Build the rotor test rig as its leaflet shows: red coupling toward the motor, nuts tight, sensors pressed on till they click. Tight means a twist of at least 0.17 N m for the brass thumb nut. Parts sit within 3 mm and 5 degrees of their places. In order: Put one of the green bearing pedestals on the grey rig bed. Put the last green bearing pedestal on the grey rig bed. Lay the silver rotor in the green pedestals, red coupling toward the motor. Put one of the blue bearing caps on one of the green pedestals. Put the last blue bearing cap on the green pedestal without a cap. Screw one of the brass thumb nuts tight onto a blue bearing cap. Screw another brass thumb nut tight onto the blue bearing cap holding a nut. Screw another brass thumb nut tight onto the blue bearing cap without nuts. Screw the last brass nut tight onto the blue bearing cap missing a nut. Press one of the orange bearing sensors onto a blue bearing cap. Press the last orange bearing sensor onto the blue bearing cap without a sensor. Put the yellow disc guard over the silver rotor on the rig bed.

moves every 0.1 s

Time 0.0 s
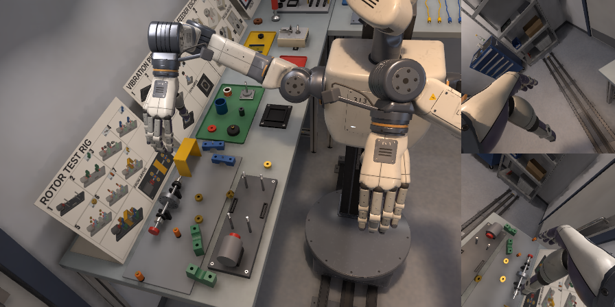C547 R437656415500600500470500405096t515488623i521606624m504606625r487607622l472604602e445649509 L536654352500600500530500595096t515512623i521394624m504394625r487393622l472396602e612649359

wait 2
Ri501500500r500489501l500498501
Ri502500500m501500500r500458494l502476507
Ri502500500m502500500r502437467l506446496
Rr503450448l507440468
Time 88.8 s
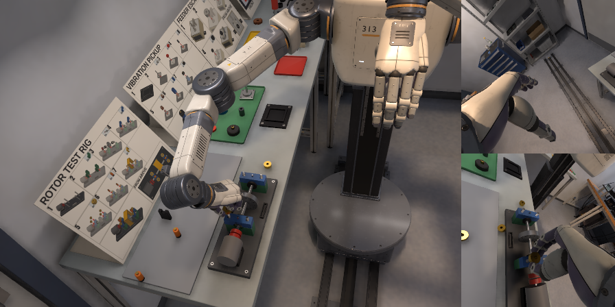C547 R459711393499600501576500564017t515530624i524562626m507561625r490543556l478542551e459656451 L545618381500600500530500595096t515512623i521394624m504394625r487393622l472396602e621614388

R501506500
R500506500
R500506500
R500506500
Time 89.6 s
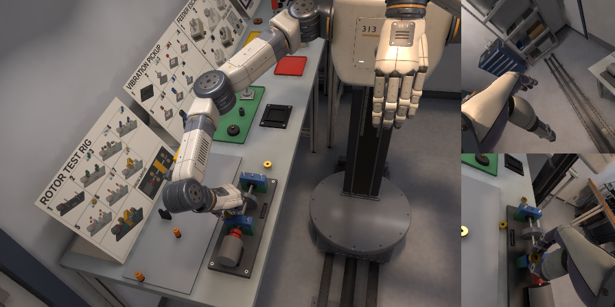C547 R459716393499600500576501564017t515529624i524561626m507560625r490543556l478542551e459658451 L545618380500600500530500595096t515512623i521394624m504394625r487393622l472396602e621614388

Rt502515496
Rt503517495i498492497m499495498
Rt503518495i498491497m499494498
R500500500
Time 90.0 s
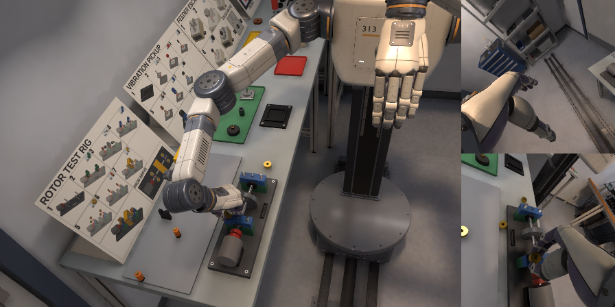C547 R459716393499600500576501564016t515529624i524561626m506560625r490543556l478542551e459658451 L545618381500600500530500595096t515512623i521394624m504394625r487393622l472396602e621614388

hold
hold
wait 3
R501501500500509500500t502514496i499492497m500496498
R500501500500521499500t502516495i499491497m500495498
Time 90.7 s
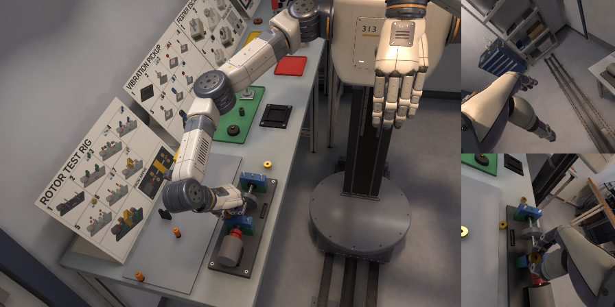C547 R459716393499600500579501562016t515529624i524561626m506560625r490543556l478542551e459658452 L545618380500600500530500595096t515512623i521394624m504394625r487393622l472396602e621614388

R500501500500538499500t502518495
R500501500500551500500t503520493i498490496m500494497
R500500500500558500500t503522492i498489496m500493497e473504553
R499500501499561500500t504523492m500492497
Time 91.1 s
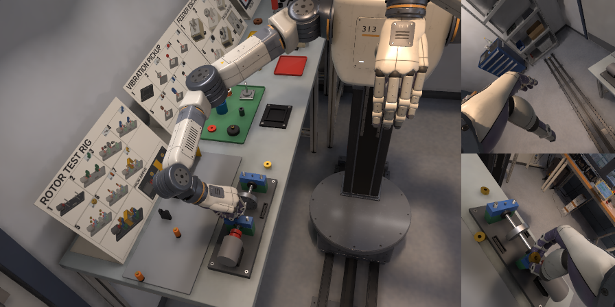C547 R459716393499600501600501503016t515530624i524561625m506560624r490543556l478542551e451661466 L545619380500600500530500595096t515512623i521394624m504394625r487393622l472396602e621614388

R500500501499561499500i498488496
R500500501499559499500
R500500501499554499500e487488548
R501500501499549500500
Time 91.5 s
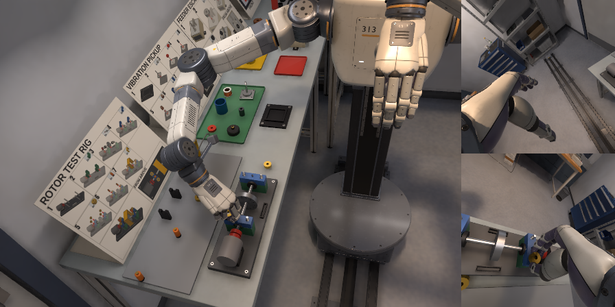C547 R459716393499600501572501431015t514530624i525561625m507560625r490543556l478542551e444659487 L545618381500600500530500595096t515512623i521394624m504394625r487393622l472396602e621614388

R501501501499545500500
R501501501499542500500
R501501501500541500500
R502501501500540500500
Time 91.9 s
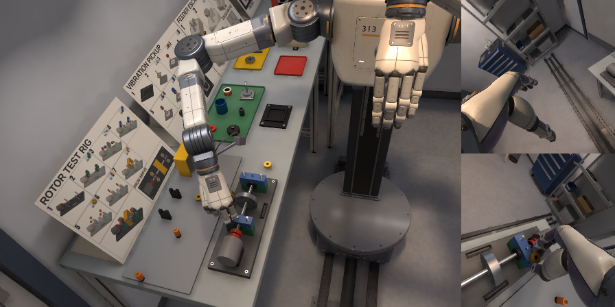C547 R459716393500600501520501402015t514530624i525561625m507560625r490543556l478542551e442655496 L545618381500600500530500595096t515512623i521394624m504394625r487393622l472396602e621614388

R502501501500541500500
R502501501500541500500
R502501500500545500500t506522493m499491496
R502501500500551500500
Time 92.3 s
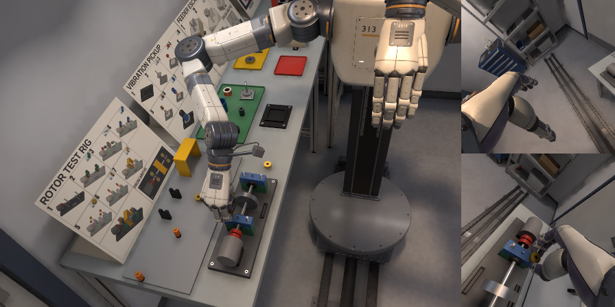C547 R459716393501600501464501407015t514530624i525561625m506561625r490543556l478542551e443656495 L545618381500600500530500595096t515512623i521394624m504394625r487393622l472396602e621614388

R502501500500556501500
R502501500500558501500
R502501499500560501500
R502501499501560500500e521518447
